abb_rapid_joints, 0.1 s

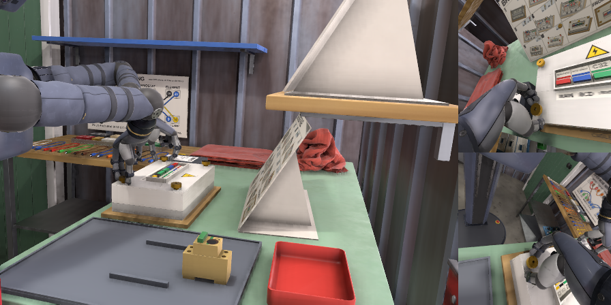R joints 90 28 -92 94 125 -73 -70, 435 -16 922, 0 0 -100, -65 76 0, 34, tips 15 22 124, 24 71 125, 6 71 125, -10 40 66, -21 39 60. L joints 109 62 -114 132 54 -80 96, 468 255 921, 0 -1 -100, -93 -36 0, 34, tips 15 -22 124, 24 -71 125, 6 -71 125, -10 -41 66, -21 -39 60. Torso joints 627. Base. Camera 774 -968 1192, -8 98 -19, 99 9 5
T_ROB_R: MoveAbsJ [90.2,27.9,-92.2,94.2,124.6,-73.1,-70.5], vmax, fine, tool0;
T_ROB_R: g_MoveTo 34.2;
T_ROB_R: Set_thumb [14.6,22.0,124.0];
T_ROB_R: Set_index [23.6,70.9,125.1];
T_ROB_R: Set_middle [6.4,71.4,125.3];
T_ROB_R: Set_ring [-9.7,40.1,65.8];
T_ROB_R: Set_little [-21.1,38.8,59.8];
T_ROB_L: MoveAbsJ [108.7,62.3,-113.6,132.4,54.3,-80.5,96.3], vmax, fine, tool0;
T_ROB_L: g_MoveTo 34.0;
T_ROB_L: Set_thumb [15.1,-22.0,124.2];
T_ROB_L: Set_index [23.8,-71.3,124.7];
T_ROB_L: Set_middle [6.5,-70.9,124.7];
T_ROB_L: Set_ring [-9.7,-40.6,65.7];
T_ROB_L: Set_little [-21.4,-39.2,59.7];
Set_torso [627.4];
Set_base [0.0,0.0,0.0];

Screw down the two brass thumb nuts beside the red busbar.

T_ROB_R: MoveAbsJ [90.0,19.2,-91.3,84.7,126.5,-90.2,-92.6], vmax, fine, tool0;
T_ROB_R: Set_thumb [14.7,21.9,124.1];
T_ROB_R: Set_index [23.6,70.5,125.1];
T_ROB_R: Set_middle [6.0,71.8,125.3];
T_ROB_R: Set_ring [-9.7,40.2,65.1];
T_ROB_R: Set_little [-20.8,38.8,59.8];
T_ROB_L: MoveAbsJ [106.3,51.9,-110.5,127.4,62.6,-98.1,122.5], vmax, fine, tool0;
T_ROB_L: g_MoveTo 33.5;
T_ROB_L: Set_thumb [15.1,-21.5,124.2];
T_ROB_L: Set_little [-21.7,-39.4,59.2];
Set_torso [625.3];
Set_base [0.1,0.0,0.0];
